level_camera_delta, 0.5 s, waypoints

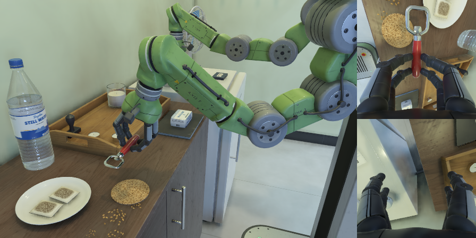R -8 349 1265, 0 100 0, -58 0 -82, 126, tips 18 -74 147, 18 74 147, -18 74 147, -18 -74 147. L -119 364 638, -32 94 15, -89 -35 29, 13, tips 18 14 146, 18 -14 145, -18 -16 146, -18 16 146. Camera 1334, 0 42 91, 100 -1 0

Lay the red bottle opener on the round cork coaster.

R500500500 L511563459499500499487t500484493i500521490m500522490r500477489
